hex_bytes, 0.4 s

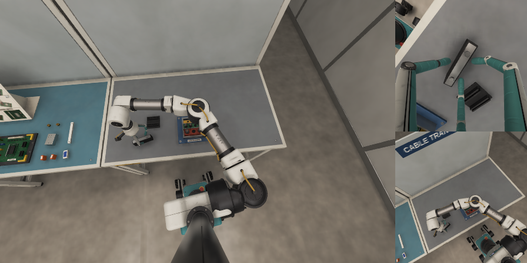R -353 889 303, 0 100 0, -36 0 93, 52, tips 0 -33 199, 28 16 199, -28 16 200. Base. Camera 944, 0 93 36, 100 0 0

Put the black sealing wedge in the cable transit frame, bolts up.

8077FE82B800800800B32800800800800800800800800800800800800
